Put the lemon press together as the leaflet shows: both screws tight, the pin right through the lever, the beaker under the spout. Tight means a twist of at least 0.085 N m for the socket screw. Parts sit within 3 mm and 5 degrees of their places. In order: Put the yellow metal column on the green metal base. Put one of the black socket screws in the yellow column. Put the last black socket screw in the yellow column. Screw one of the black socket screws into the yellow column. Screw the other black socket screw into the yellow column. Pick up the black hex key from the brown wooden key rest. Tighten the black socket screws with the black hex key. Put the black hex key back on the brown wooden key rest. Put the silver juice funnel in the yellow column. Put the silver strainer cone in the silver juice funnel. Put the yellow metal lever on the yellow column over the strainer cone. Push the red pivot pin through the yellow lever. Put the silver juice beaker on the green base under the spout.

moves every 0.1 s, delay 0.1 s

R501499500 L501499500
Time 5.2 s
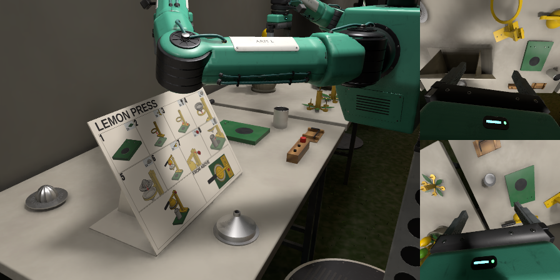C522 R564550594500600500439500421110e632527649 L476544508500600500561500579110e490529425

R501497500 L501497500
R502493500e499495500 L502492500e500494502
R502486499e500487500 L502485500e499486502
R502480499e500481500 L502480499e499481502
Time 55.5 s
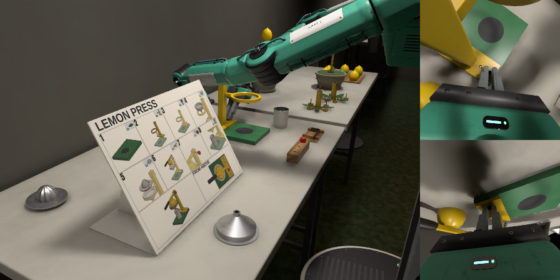C522 R518615585464586463573501431017e612532649 L507615562551586495491499400008e542544500

R502500497501466499500 L500500500501454500500
R502499497500459499500 L500499500501448500500
R503498498500452500500 L500499500501445500500
R504499500500448500500 L500500501501444500500
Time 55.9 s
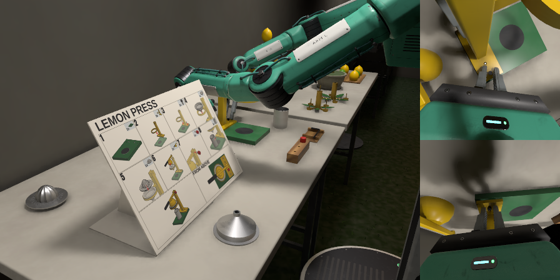C522 R519615585486586452596500472016e608534644 L507615563544586526551500414015e545556479

R504499500500446500500 L499500501501444500500
R504498500500447500500 L499499500501448500500
R504498501501453500500 L499499500501458499500
R503498502501466500500 L500499500501471499500
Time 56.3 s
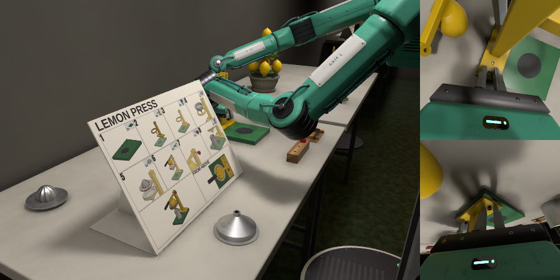C522 R520614585525586455587500549016e593534624 L506615564510586550598501479015e556570461

R502498502501484500500 L501499501500487500500
R502499502501495500500
hold
hold
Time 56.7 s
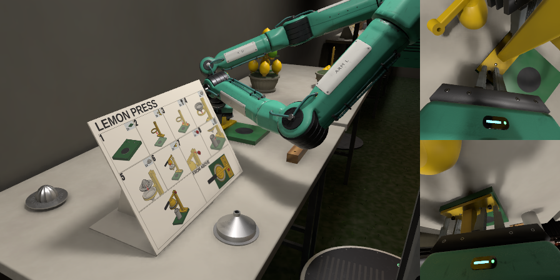C522 R520614585538586465567500574016e586533611 L506615564497586551600501505015e561574459

hold
R502500499501517501484 L501499499500513500485
R501501499501536501500 L501499499500529499500
R500501499499548501500 L503498500500542499500
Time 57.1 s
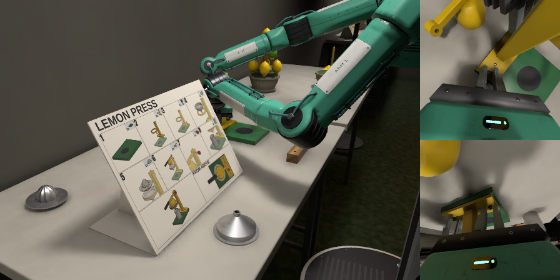C522 R520614585534586463574499567009e588533616 L506615564501586552600501498009e559573459

R499501500499553501500 L503498500500549500500
R499501500500554500500 L503498499500553501500
R499500501500553500500 L502498499500554501500
R499500501499548500500 L502498499501554500500
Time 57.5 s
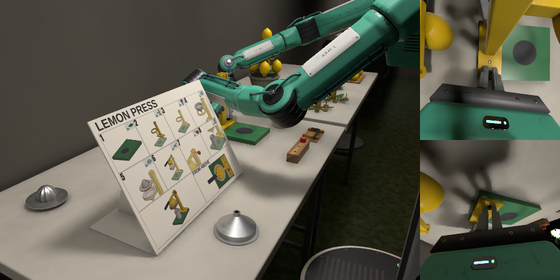C522 R519614585497586450600501497009e604535639 L507615563535586538574499433009e548561471

R500500501499541500500 L501498498501551500500
R501500501499533499500 L501498498501544501500
R501500501499525499514 L500498499501534501514
R502500500500506499507 L500498500501508501507
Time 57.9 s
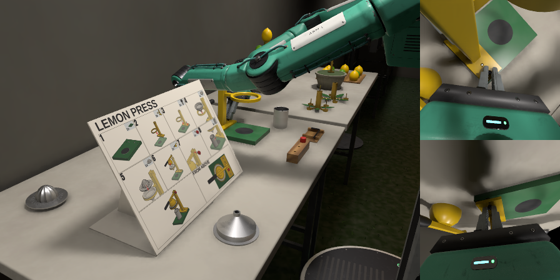C522 R518614585467586460579502438009e611531649 L507615562552585503507499400009e542546495

R502499499500486499500 L501498500500481501500
R502499497500472499500 L502500498500462501500
R502499497501464500500 L501500499501452500500e505531445
R503499497501458500500 L500499500501448500500
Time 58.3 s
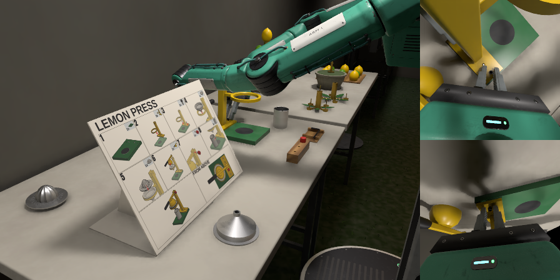C522 R518615586474586456586501449016e611532648 L507615563550586512525499403016e543551488

R504499498500451500500 L499498501500446500500
R504499499500446500500 L499499501500445500500
R503499500501445500500 L499499501501446500500
R503499500501450500500 L499499500501454500500
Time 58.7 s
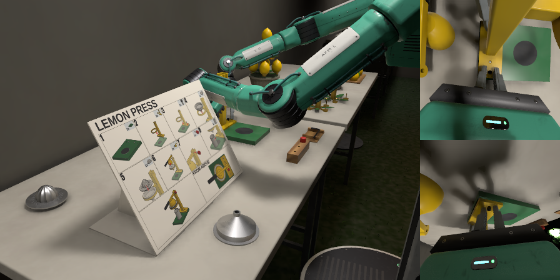C522 R519615585509586450598501519016e600534634 L506614564525586544587500451016e550564465

R503499500501457500484 L500499500501464499484
R502499501501486500500 L501499501501489499500
R500499500501520501500 L502500500500516500500
R500499500501542501500 L503500501499536500500
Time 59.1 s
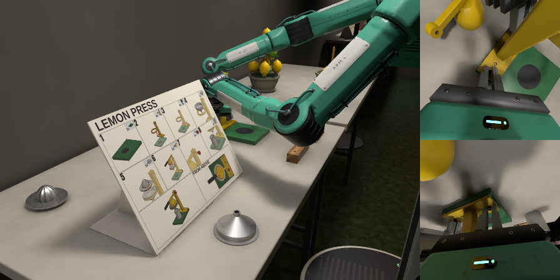C522 R520615585534586462575500566009e588533616 L506614563502585552600500497009e557571458

R499499501500552501500 L504500501500549500500
R499499501500554500500 L504500499500554500500
R499499501500553500500 L504500498500554501500
R500498501500548500500 L503500498501554501500
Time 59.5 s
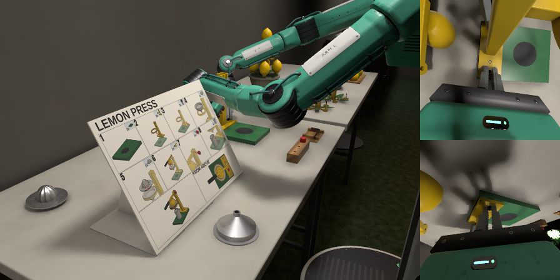C522 R519615584499586449600501500009e603535638 L506614563533586539577499437008e547561469

R500498501499542500500 L503500498501553500500
R501498501499535500500 L502500497501547500500
R501498501499527500514 L502500498501538500515
R502498500499510499507 L501500498500514500508
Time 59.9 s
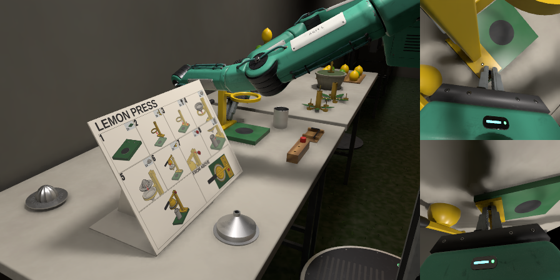C522 R518615585468586460580502440009e611530648 L507614562552585505511500401008e542547493

R503498499500490499500 L501498500500486501500
R503499498501475499500 L501499499501466501500
R502499497501465499500 L500499499501454500500
R502499497500458500500 L500499499500448500500
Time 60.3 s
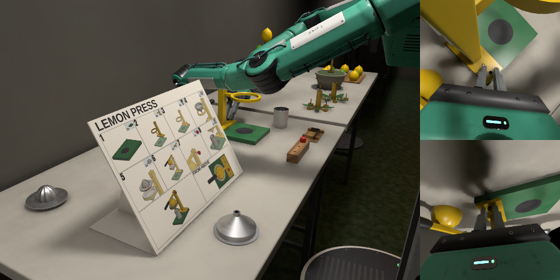C522 R519615585475586456588501452016e609532646 L507615563549586515530500405016e543553483

R503499497500454500500 L500498501500448500500e515529450
R504500499500450500500 L500499502501448499500
R504500500501446500500 L499499502501447499500
R504499500501448500500 L498499500501452500500
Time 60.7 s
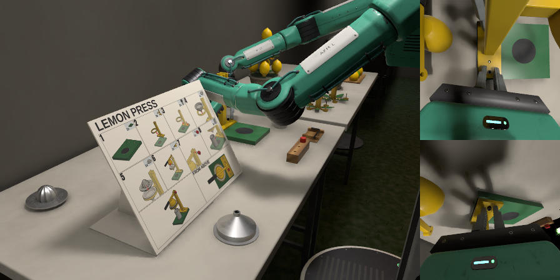C522 R519615585511586450598500522016e596534630 L506615563523586545589500455016e552566462

R503499500501453500500 L498499500501460500500
R502499500501476500484 L500499501500480500484
R501499501501510501500 L502500501500508500500
R498499501501536502500 L502499502500531500500
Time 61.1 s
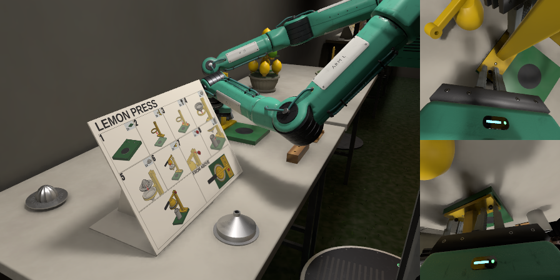C522 R520615585535586462574499567009e588533615 L506614563501586552600500498009e557570458

R498499501501550501500 L503499501500546500500
R498499501500555500500 L504499500500553500500
R498499502500554500500 L503499499500554501500
R499499503500549500500 L503499498501554501500
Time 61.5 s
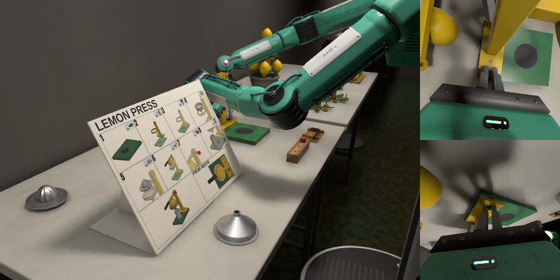C522 R519615584502586449600501506009e602534637 L506614563531586541581499441009e548561467

R500498503500544500500 L502499498501553500500
R501498503500538500500 L502499498500549500500
R502498503499530500500 L501499498501540501500
R503498502499516500515e499491504 L501499498501522501515
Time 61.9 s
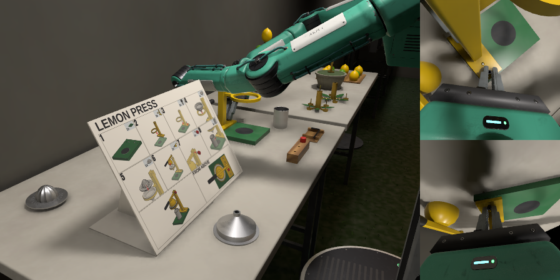C522 R518615584469586459582502442009e610530648 L507615562552585507515499401009e542547492

R505498501500496499507 L501499500501495501507
R505499499501479499500 L501498500500471500500
R502499497501469499500 L501499499500458500500
R502499497501462500500 L501499500501452500500e507530446
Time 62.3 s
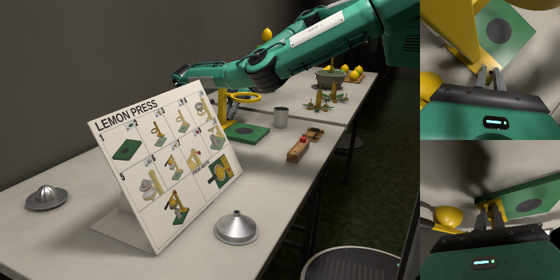C522 R519615586470586458582501443016e610528649 L507615563551586508516499401016e542548491

R503499497500456500500 L500499500501450500500
R503499499500452500500 L499499501501448500500
R503500499501448500500 L499499501501447500500
R503500500501446500500 L498499500500449499500
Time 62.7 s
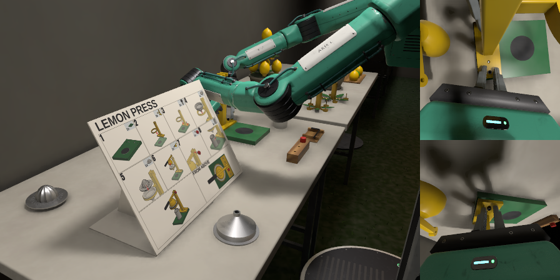C522 R519615585502586449600500504016e602533638 L506615563531586541580500440016e547561467

R503499500501451500500 L499499500501456499500
R502499501501461500500 L500499500501468500500
R502499502501478500500 L501499500500483500500
hold
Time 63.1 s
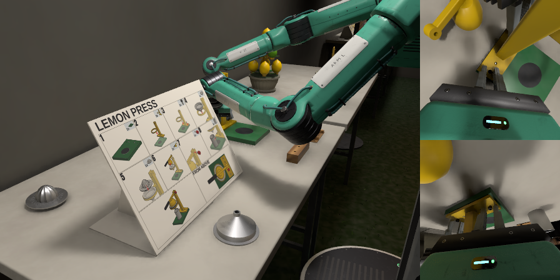C522 R520615584537586464570501572016e586532611 L505614563498586552600500503016e557571456

hold
hold
hold
R502498499500502500484 L501499500500502500484
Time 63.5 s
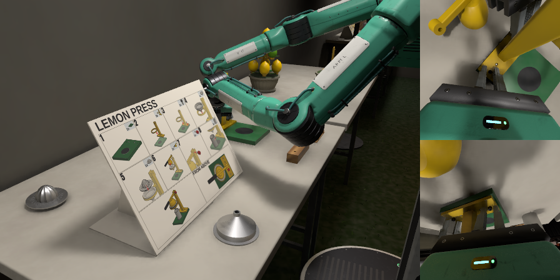C522 R520615585537586465568500573016e586532611 L505614563497586551600500505016e557571456

R502499499500515500500 L502499501500513500500
R502499498500530501500 L502500501500526500500
R501499499500543501500 L503500502500540500500
R500499499499552500500 L504500502500550501500
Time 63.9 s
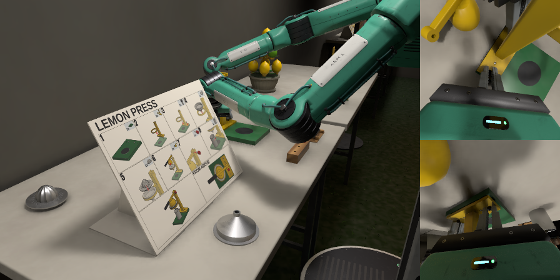C522 R520615585524587456588500548008e594533628 L506614563512586550597499477008e551565461

R500499499499554500500 L504501502500553501500
R500498500499553500500 L504501501501554501500
R501498500499547499500 L504501500501553500500
R501498500499541499500 L503501499501552500500
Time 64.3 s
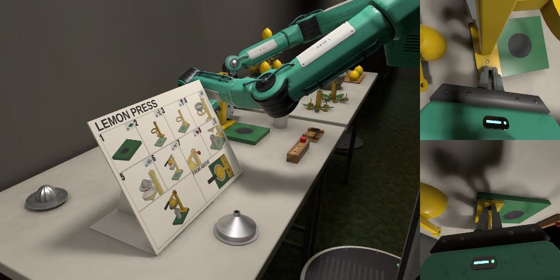C522 R519615585488586451598502480009e606532643 L507614563542586530560499420008e544556475

R502498500499532499500 L503500499501545501500
R502498500499522499515 L503500499501534501514
R503498500500505499507 L503500500501509500508
R503498500500488499500 L502500501501482500500
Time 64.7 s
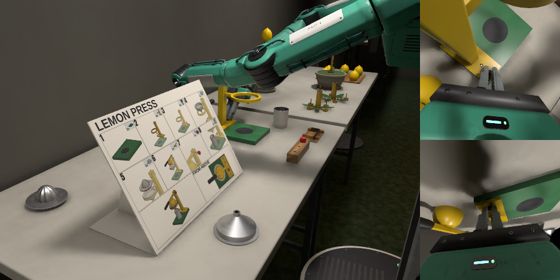C522 R518615585466586461576501435021e610527649 L507615562552586498497499400014e542544498

R502499498500473499500 L500500499501462501500
R502499496500464500500 L500499500501451501500e504530443
R502499497500456500500 L500499500501447500500
R503500500501450500500 L500499501501445499500
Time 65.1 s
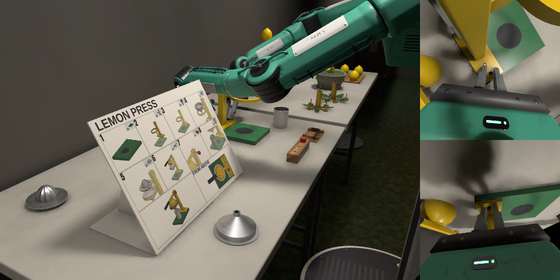C522 R519614585481586452593500464016e608530646 L507615563546586522543500410016e543553481

R504500500501447500500 L499499502500446500500
R504499500500445500500 L499499501500447500500
R503499500500451500500 L499499500501454500500
R502499500501461500484 L500499500501465500484
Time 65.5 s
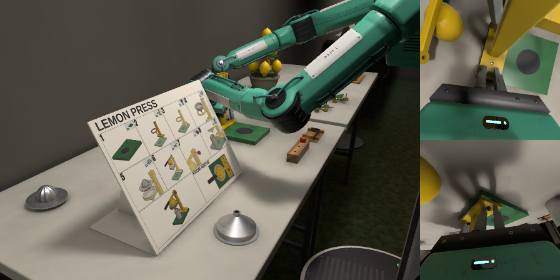C522 R520615585521586453591500541016e594533627 L506615564515586548595500470016e551565460

R502499501502488501500 L501499501501490499500
R501499501501517501500 L503499501500515499500
R500499501501539501500 L504499501499536500500
R500499501501551500500 L504499500500548500500
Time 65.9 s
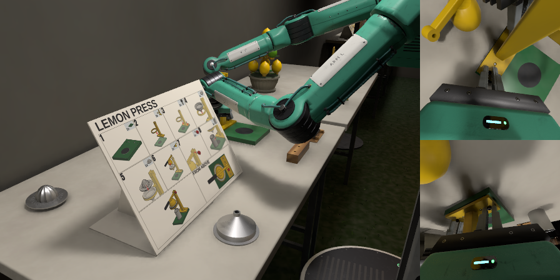C522 R520615585530586458581500559009e590532620 L506615564506586551599500488009e554568458

R500499501500554500500 L504499499500553500500
R500499501500554500500 L503499499500555501500
R501498502500549499500 L503499498501554501500
R502498502499543499500 L502499498501552501500
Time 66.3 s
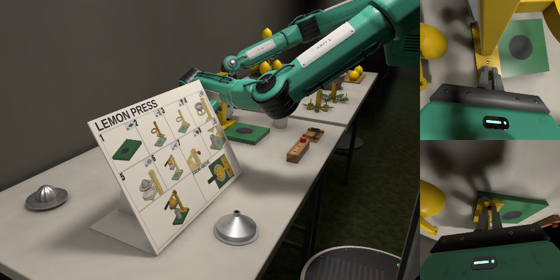C522 R519615584490586450599502484009e605532642 L507615563541586531562499422009e544556474

R502498501499535499500 L501499498501546501500
R503498501500525499515 L501499498501537501514
R504498501500509499507e498493502 L501499499501513501507
R503498499500491499500e498502497 L501499501500486501500
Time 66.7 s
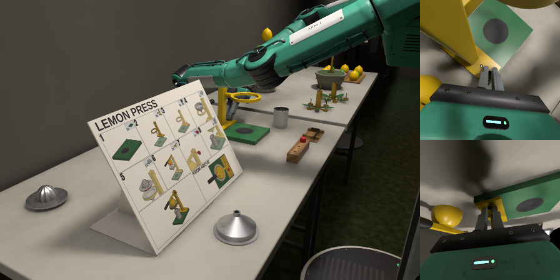C522 R518615585466586461577501436023e609527649 L507615562552585499498500400009e542544497

R502499498500476499500 L500501499500465500500
R502499496500466499500 L499500500500453500500e503526447
R503500497500458500500 L499500500500448500500
R503499498500452500500 L499499500500446500500
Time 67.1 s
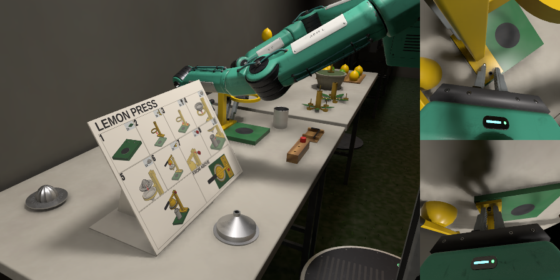C522 R519615585484586452595500469016e606531644 L507615564545586524549499413016e543555476

R504499499500448500500 L499499500501445500500
R504499499501445501500 L498499501501446500500
R503498500501449501500 L499499500501452500500
R503498501501457500484 L500499500501462500484
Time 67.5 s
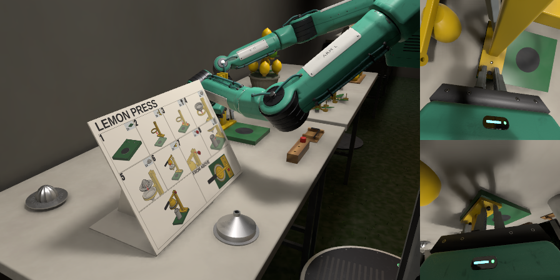C522 R520615585519586452593500537016e595532629 L506615564517586548594500466016e550564460

R502499502501481500500 L500498501500484500500
R501499501501512500500 L501499501500510500500
R500500501501536501500 L503499501500532500500
R500500502501549501500 L503499501499546500500
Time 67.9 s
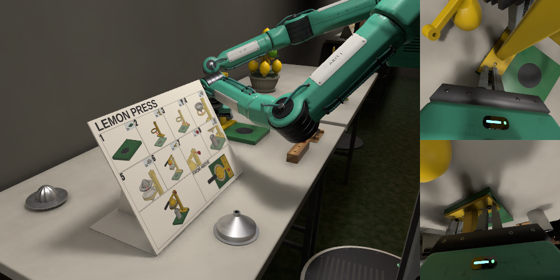C522 R520615585531586459580500560009e589532619 L506615564505586551600500491009e553567457

R500500502500555500500 L503499500500554500500
R500500502500553499500 L503499499501555500500
R500500502500549499500 L502499498501554501500
R501499503500543499500 L502499498501553501500
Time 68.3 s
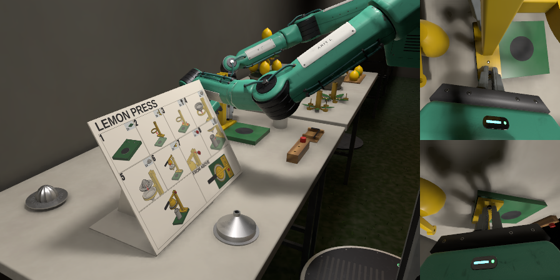C522 R519615584492586449599501487009e605532642 L507615563540585533566499425009e544556473

R502499503500536499500 L501499498501548501500
R503500502500527499500 L501499498501540501500
R504500501500512499514 L500498499501519501515
R504500501500495499507 L500499500501491500507
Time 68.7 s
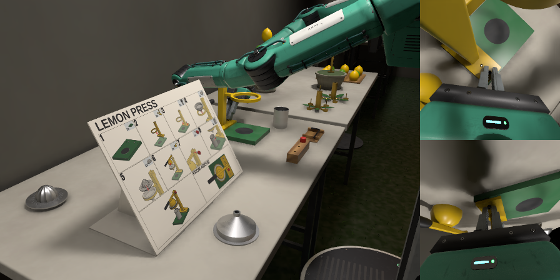C522 R518615585466585461577501437009e609526649 L507615562552586500500499400009e541544497

R503499499500479499500 L501499501501469500500
R502499498501468499500 L501499500500456500500e501525448
R503499497501459500500 L500499500500449500500
R503499498500452500500 L499499500501446500500
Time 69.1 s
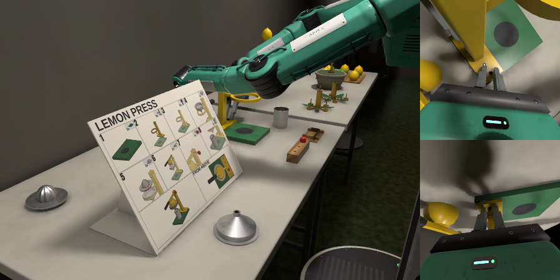C522 R519615585479586454591500458016e608529647 L507615563548586518536499407016e541551484

R503499498500448500500 L500499501501446500500
R503499499500445500500 L499499501500446500500
R504499500501448500500 L499499501501450500500
R504499501501455500500 L500499501501459499500
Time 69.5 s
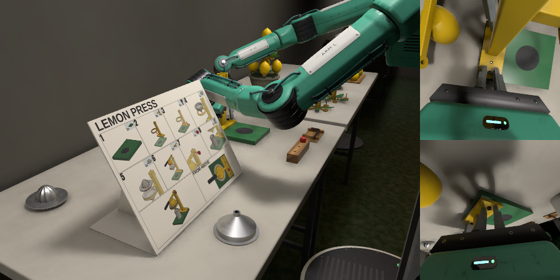C522 R520615585517586451594500533016e595532629 L506615564519586547593500463016e549563461

R503499502501468500500 L501499500501473499500
R502499501501485501500 L501499500500488500500
hold
L502499502500500500500
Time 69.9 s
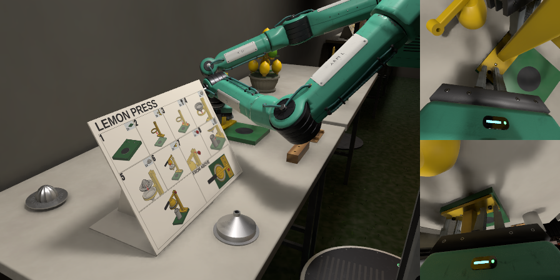C522 R520615585537586465568500573016e586532612 L506615563497586551600500505016e555568455

R502499501501500500500
hold
hold
R502498500500515500484 L501499499500513500484
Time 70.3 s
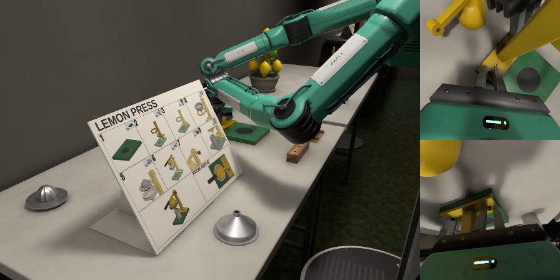C522 R520615585538586465568500573016e586531612 L506615564498586552600500505016e555568455

R501498500500532500500 L502499499499528501500
R499499501499545501500 L502499500499540501500
R499499502500553500500 L503499499500550500500
R499499502500555500500 L503500499500554500500
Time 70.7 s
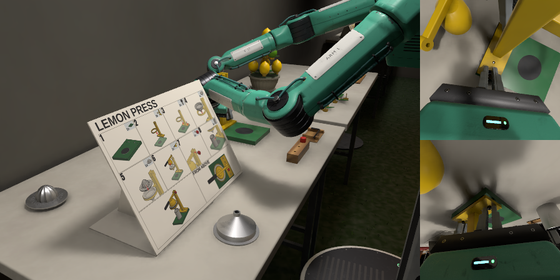C522 R520615585520586453592500539009e594532627 L506615563516586548595500468009e549563459

R499499503500553500500 L502500498500555500500
R500498503500547499500e520487528 L502499498500555501500
R501499504500540499500 L502499497500553501500
R502498503500532499500 L501499497500546501500
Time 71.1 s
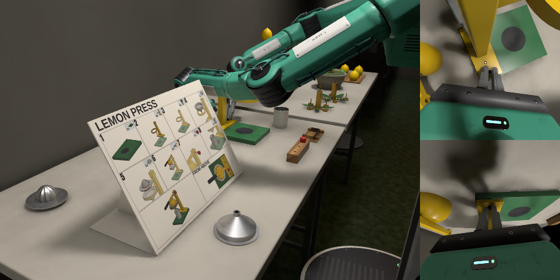C522 R518615584480586453593501463009e607530645 L507615563548586520540499408009e541551482

R502498503500523499514 L501499498500535501514
R503498502500506499507 L501499499500508501507
R504498501500488499500 L501499500500480501500
R503499498501474499500 L500500499501460501500
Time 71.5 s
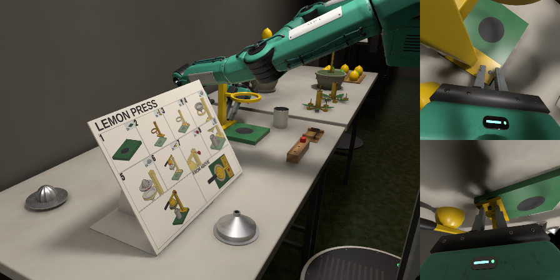C522 R518615586466585461576501435021e608524649 L507615563551586496494499400023e541542499

R502499495501465499500 L500500500501451500500e501527443
R502499496500456500500 L500500500501446500500
R503500499500450500500 L499500500500444500500
R504499499500447500500 L499500500500444500500
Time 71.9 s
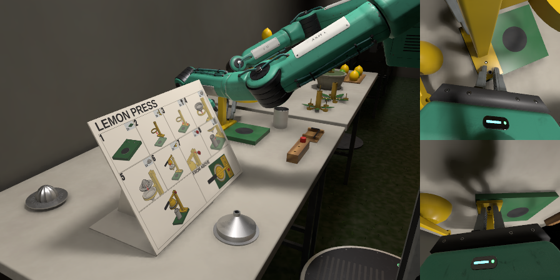C522 R519615585491586450598500481016e605530643 L507615563541586530559500419016e542554474

R504499499500445500500 L499500501501445500500
R503499500500451500500 L499499500501453500500
R503499500501460500484 L500499501501465500484
R503499501501487500500 L502499501501489500500
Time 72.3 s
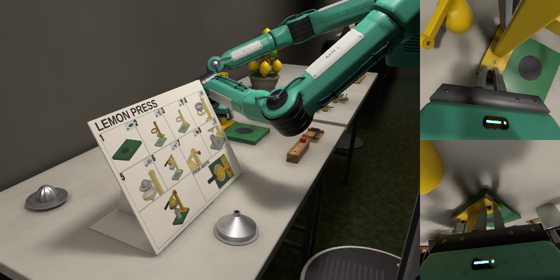C522 R520615585529585457583500556016e590532621 L506615563507586550599500486016e551565456

R501499500501518501500 L503499501500516500500
R500500500501540501500 L503499501499537500500
R499500501501552500500 L504500501500549500500
R499499501501554500500 L504500500500554500500
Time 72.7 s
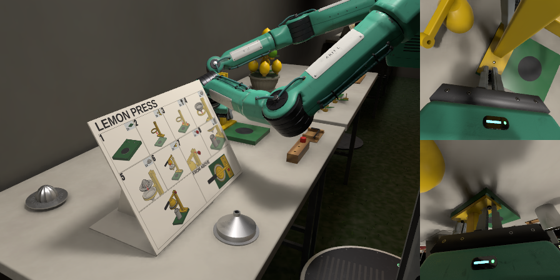C522 R520615585522586453591500542009e593532626 L506615563515586549596500471009e549563458

R499499501501553500500 L503500499500556500500
R500499502500548499500 L503500498500556500500
R501499502500543499500e510479520 L503500498501555500500
R502499502500535500500e498473511 L503500497501548500500
